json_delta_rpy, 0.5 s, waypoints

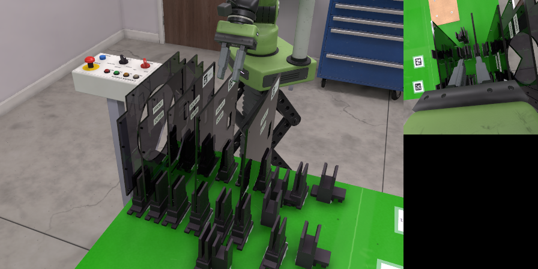R 397 499 398, 39 39 -83, 71 -71 0, 26. Camera 790 1294 832, -31 -76 -57, -93 38 0

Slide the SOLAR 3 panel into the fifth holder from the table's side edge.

{"arm": {"position": {"x": 15.5, "y": -23.9, "z": -9.4}, "rotation": {"roll": 0.0, "pitch": 0.1, "yaw": 0.0}, "grip": 0.36}}
